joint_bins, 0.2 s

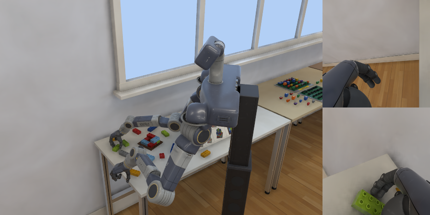R joints 9 41 -13 38 -2 -42 17, 673 -254 805, 0 0 -100, 97 -22 0, 38, tips 15 19 124, 24 72 125, 6 74 125, -10 40 66, -21 39 60. L joints 46 37 -97 91 8 -63 55, 492 94 848, 0 0 -100, -100 6 0, 52, tips 15 -14 125, 24 -80 125, 7 -80 126, -10 -40 66, -21 -39 59. Torso joints 675. Base. Camera -44 1219 1917, 23 -86 -46, -97 -26 -1

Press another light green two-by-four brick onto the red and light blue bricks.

128 129 128 126 128 130 128 83 128 130 128 128 126 128 128 126 128 128 128 128 128 128 128 128 128 128 128 128 128 128 137 128 128 128 128 128 128 128 128 128 128 128 128 128 128 128 128 128 128 128
